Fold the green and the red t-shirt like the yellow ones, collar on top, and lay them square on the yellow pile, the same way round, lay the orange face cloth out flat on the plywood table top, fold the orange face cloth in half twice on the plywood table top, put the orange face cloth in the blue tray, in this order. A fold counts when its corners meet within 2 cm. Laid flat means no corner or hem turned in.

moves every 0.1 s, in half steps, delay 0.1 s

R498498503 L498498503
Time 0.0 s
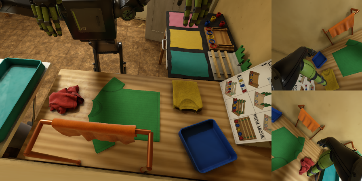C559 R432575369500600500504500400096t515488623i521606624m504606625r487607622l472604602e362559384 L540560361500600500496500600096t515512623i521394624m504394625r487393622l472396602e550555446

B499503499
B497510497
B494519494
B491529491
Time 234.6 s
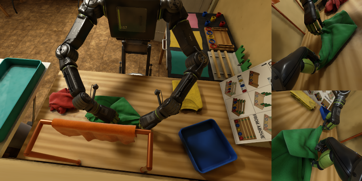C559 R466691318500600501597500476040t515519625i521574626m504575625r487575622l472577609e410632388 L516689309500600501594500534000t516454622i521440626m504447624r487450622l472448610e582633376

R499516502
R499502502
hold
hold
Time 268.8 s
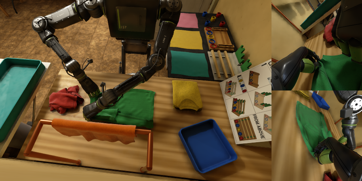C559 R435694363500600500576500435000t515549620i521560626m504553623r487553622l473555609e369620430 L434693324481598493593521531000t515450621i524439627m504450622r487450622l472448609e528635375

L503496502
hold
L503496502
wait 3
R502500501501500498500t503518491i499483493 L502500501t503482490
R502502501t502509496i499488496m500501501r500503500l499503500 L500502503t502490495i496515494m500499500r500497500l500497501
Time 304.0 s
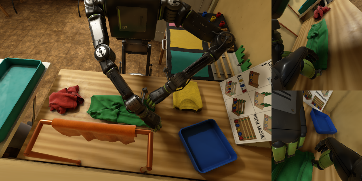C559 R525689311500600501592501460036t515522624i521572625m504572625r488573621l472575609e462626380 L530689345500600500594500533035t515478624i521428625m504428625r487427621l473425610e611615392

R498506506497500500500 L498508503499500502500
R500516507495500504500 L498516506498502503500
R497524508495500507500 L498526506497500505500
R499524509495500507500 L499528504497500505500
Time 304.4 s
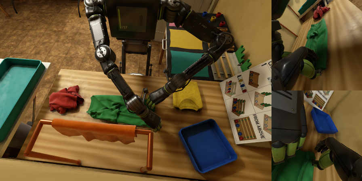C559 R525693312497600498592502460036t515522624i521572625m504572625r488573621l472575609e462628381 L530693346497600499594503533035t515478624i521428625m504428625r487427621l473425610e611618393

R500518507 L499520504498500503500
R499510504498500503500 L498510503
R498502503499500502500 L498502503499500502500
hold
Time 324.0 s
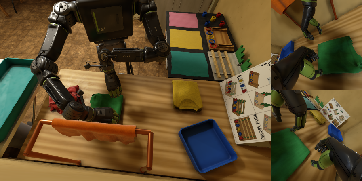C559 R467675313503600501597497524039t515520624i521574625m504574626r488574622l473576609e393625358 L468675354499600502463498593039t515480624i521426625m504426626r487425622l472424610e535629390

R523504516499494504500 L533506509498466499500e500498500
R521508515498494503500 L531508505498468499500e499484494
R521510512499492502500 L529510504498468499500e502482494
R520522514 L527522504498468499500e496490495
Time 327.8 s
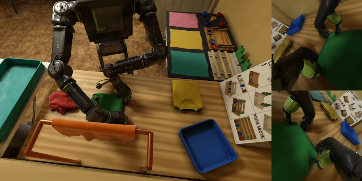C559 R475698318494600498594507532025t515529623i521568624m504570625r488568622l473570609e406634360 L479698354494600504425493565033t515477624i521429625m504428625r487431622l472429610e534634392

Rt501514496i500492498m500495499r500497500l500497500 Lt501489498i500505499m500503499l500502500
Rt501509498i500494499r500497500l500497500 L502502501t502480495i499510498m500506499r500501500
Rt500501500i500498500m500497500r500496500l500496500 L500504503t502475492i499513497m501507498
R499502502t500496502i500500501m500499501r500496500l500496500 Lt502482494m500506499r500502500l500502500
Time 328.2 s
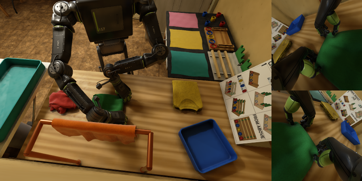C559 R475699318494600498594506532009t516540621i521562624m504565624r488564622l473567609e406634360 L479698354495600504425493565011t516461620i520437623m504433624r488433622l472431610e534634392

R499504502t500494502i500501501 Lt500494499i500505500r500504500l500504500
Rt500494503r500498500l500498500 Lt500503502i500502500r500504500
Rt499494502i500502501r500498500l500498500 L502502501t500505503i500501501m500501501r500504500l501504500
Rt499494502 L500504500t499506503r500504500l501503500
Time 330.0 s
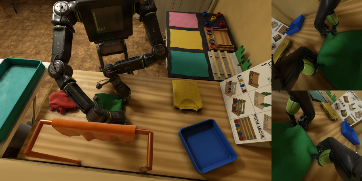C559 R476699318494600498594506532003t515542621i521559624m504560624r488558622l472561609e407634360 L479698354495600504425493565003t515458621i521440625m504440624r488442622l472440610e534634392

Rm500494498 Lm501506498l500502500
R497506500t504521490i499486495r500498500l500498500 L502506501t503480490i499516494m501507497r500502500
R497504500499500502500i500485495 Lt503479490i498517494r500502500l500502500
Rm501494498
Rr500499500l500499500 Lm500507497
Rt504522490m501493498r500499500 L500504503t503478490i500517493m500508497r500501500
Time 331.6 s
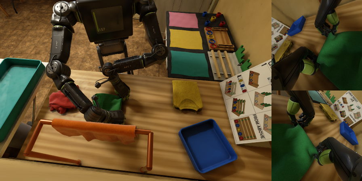C559 R474693318495600499594505532002t514542622i520560625m504558625r488554622l473556609e401632360 L478694354497600503425495566001t515457622i519440626m504442625r488447622l472445610e532632390

R488462503r500499500 L492464501497498498500t503477489
R489462505502498497500 L492464501498498496500m500509496r500501500l500501500e488470486
R490468503 L493468503498500496500i497519492e487462483
R494476501501500498500 L493476503e489470487
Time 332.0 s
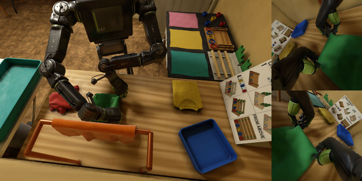C559 R471686318498600500594502533002t514542622i520559626m504558625r488553622l472555609e397630359 L476686354499600501424499565001t516457622i523440626m504442625r488448622l472446610e530627388

R499486502501500498500 L496486502e495486494
R500492503 Li499520492e497494498
hold
hold
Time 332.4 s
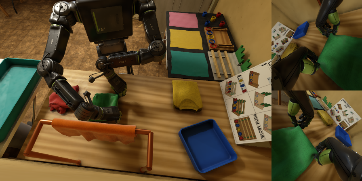C559 R470683318499600500594501533002t514542622i520559626m504558625r488553622l472555609e396629359 L475684354500600501424499565001t516457622i521440626m504442625r488448622l472446610e529625387

hold
hold
R495488504 L492488504498500499500e490484493
R488474503500500497500 L481474506e478466486
R479460502501500496500 L469458505497500498500e468472487
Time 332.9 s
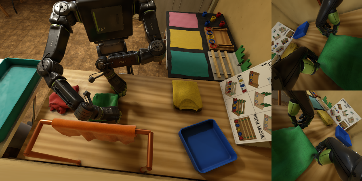C559 R469682318499600500594500533002t514542622i520559626m504558625r488553622l472555609e394628359 L474682355500600500424500565001t516457622i521440626m504442625r488448622l472446610e527621386

R473450503502500494500m501491496 L465448504495500497500e465484490
R472444505502500494500 L469442505496500495500
R477438505502502494500 L477438505495500494500e468462490
R479436505503502492500 L483436507495500494500e474438489
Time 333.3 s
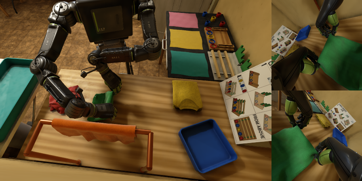C559 R464671318504600501594496533002t514542622i520559626m504558625r488553622l472555609e387625360 L467671355503600497424504565001t516457622i521440626m504442625r488448622l472446610e520616384

R478436506503500492500e474476501 L488432506495502494500e478426489
R479434505503502492500e474474501 L497434505495504494500e487426493
R482432504504506491500 L501436506493506493500e493428500
R485432507505510489500t504524488i500481493 L504436505491508491500e493436503
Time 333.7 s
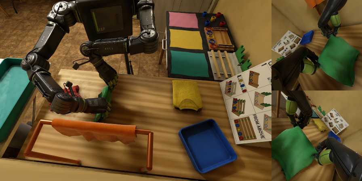C559 R459657319511599503594489531002t514543622i520560626m504558625r488553622l472555609e381620360 L465657356508599492426511566001t516457622i521439626m504442625r488448622l472446610e517600382

R489430509504512488500 L502434504491512491500e494438505
R493434510503516490500 L505436506493518493500e504444508
R496442512503520490500t504525488l500499500 L510442507493522493500
R501452513501524491500r500499500 L521452505493524495500
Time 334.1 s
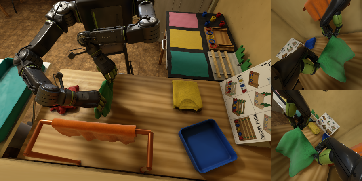C559 R457643320519598504596480521001t515542622i522559626m504559625r488553622l472555609e373617363 L465644356513598485435520573001t516456622i521439626m504442625r488448622l472446610e518587384

R503462512502526494500 L528462503495524497500
R506470512501526496500 L536472501497526498500
R508476513500526497500m500490496 L540476499497526498500
R510480514500526497500 L543480499497526498500
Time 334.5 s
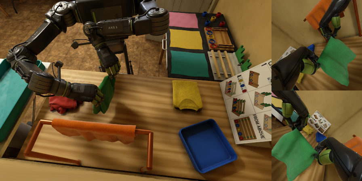C559 R458636322524597500597476502001t515543623i522559626m504559625r488552622l472554609e367615366 L472636356512597479450524583000t516456622i521439626m504442625r488448622l472446610e530582387

R510484514500526497500 L544484500497526500500
R510486514500526497500i498481492 L544490500497526500500
R512490514501528498500 L544494500498528499500
R513494517500528500500i497481492l500499500 L543494499500528500500e572498540
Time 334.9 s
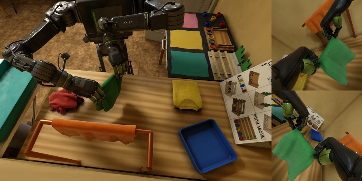C559 R460633325525597495595474482001t514543623i523559626m504559626r488552622l472554609e363613368 L481634355508597475468526591000t517456622i521439626m504443625r488448622l472446610e547581393

R514494518500526500500 L542494496500526500500e570500543
R517494517500526500500t504525487 L543492494500526500500e574508548
R520496520500526500500 L545492493500526500500e573512552
R523494519500526500500r500499500 L546492491499526502500e570514557
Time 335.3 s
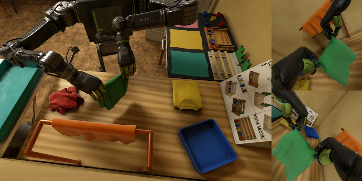C559 R463632328524597490589474463000t513543622i521558626m504557625r488552622l472553609e362611368 L490633353504597474488526596000t517456622i521439626m504443625r488448622l472446610e562582404

R523496519500528500500 L545494488499526502500e564516558
R523498519500528500500 L545496488500528500500
R525498520499526502500 L545496488500528500500
R526498521500526500500 L544496487500526500500
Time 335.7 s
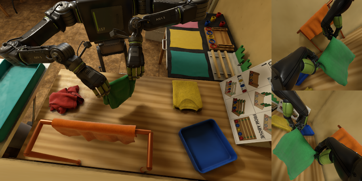C559 R468632331521597486580474446000t513544622i521558626m504557625r488551622l472553609e366610366 L499632350498597474508526596000t517456622i521439626m504443625r488448622l472446610e575585416

R525496520500528500500e533492482 L541498487500526500500
R523498519500528500500e541490480 L540498489499526502500
R526498519500526500500t506524488 L540496489499526502500
R529498521500526500500 L538498488502526501500
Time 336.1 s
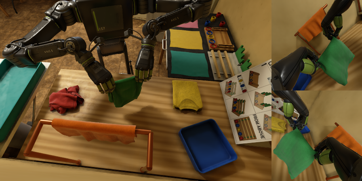C559 R473632335518597482567474431000t512544622i521558626m504557625r488551622l472553609e374609361 L508632347493597475526526593000t518456622i521439626m504443625r488448622l472446610e582588426

R531496522500528500500 L538496485500528500500
R532498520500528500500 L538498485500528500500
R532498520500526500500 L537500487500526500500
R532498520499526502500 L535500486498526499500
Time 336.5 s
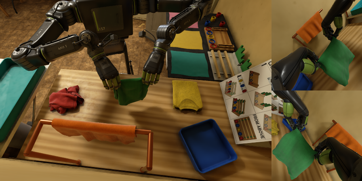C559 R480632339514597478551474418000t512544622i521558626m504557625r488551622l472553609e388608357 L516632343488597478545525586000t518456622i521439626m504444625r488448622l472446610e585590432

R532498520499526502500 L536498484498528499500
R533498519500526500500e577488491 L533496484500528500500
R533498519500526500500e575486495 L530496485500526500500
R527498517500522500500 L523498489500522500500
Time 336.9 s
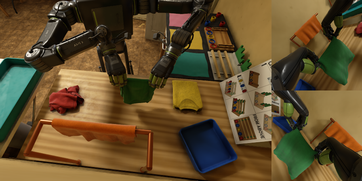C559 R488632342509597476534474410000t511544622i521558626m504557625r488551622l472553609e404606354 L524632340483597481561526575000t518456622i521439626m504444625r488448622l472446610e585594431

R520496514500516500500 L515496493498516499500
R509498509 L507498497498508499500
L499498502
L496496502
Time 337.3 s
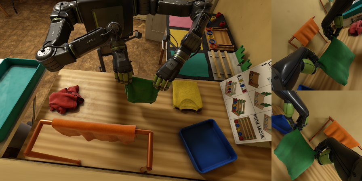C559 R492632344507597475525474407000t511544622i521558626m504557625r488551622l472553609e411606354 L528632338482597482568526569000t518456622i521439626m504444625r488448622l472446610e585596430

L496496502500500500500
hold
L499498502
hold
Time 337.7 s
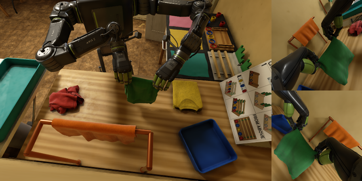C559 R492632344507597475525474407000t511544622i521558626m504557625r488551622l472553609e411606354 L528632338481597482568526569000t518456622i521439626m504444625r488448622l472446610e585596430

R496498502
R493498503 L494498501
hold
hold
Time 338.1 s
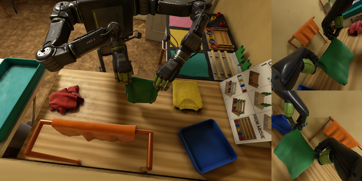C559 R491632345507597475526474407000t511544622i521558626m504557625r488551622l472553609e410606354 L527632338481597482568526569000t518456622i521439626m504444625r488448622l472446610e585596430

hold
hold
hold
hold
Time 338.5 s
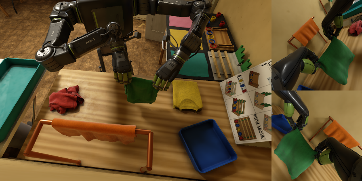C559 R491632345507597475526474407000t511544622i521558626m504557625r488551622l472553609e410606354 L527632338481597482568526569000t518456622i521439626m504444625r488448622l472446610e585596430

hold
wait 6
B500503501
B501511502
B503523504
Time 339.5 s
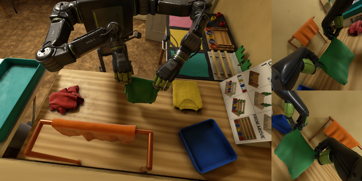C559 R492632345507597475526474407000t511544622i521558626m504557625r488551622l472553609e413606355 L529632338482597482568526569000t518456622i521439626m504444625r488448622l472446610e587596431

B504534507
B505543509
R509498504 B506549510
B506553511
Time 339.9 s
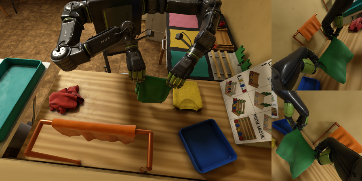C559 R514632348507597475528474408000t511544622i521558626m504557625r488551622l472553609e433606356 L550632343482597481566526571000t518456622i521439626m504444625r488448622l472446610e605596437

L496496502 B506554512
Le498492496 B506553511
B506550510
B505544509
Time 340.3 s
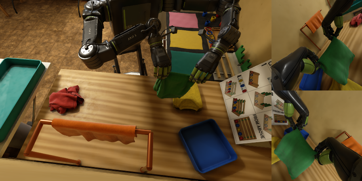C559 R541632354508597475531474409000t511544622i521558626m504557625r488551622l472553609e459606359 L577632349482597481563526573000t518456622i521439626m504444625r488448622l472446610e629595445

B504536508
B503526506
B502515503
hold
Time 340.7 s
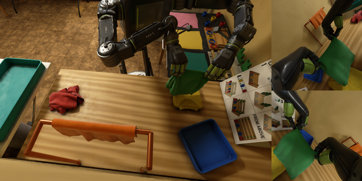C559 R555632357508597476533474409000t511544622i521558626m504557625r488551622l472553609e472606360 L592632354483596480562526574000t518456622i521439626m504444625r488448622l472446610e641595450

hold
hold
hold
hold
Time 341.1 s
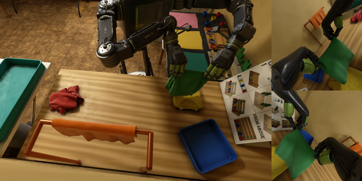C559 R554632357509597476533474409000t511544622i521558626m504557625r488551622l472553609e473606361 L590632353483597480562526574000t518456622i521439626m504444625r488448622l472446610e641595450

hold
hold
hold
hold
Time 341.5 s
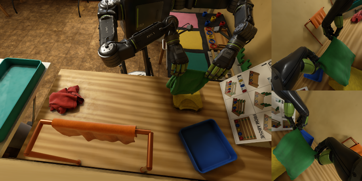C559 R555632357509597476533474409000t511544622i521558626m504557625r488551622l472553609e473606361 L591632353483597480562526574000t518456622i521439626m504444625r488448622l472446610e641595450

hold
hold
hold
hold
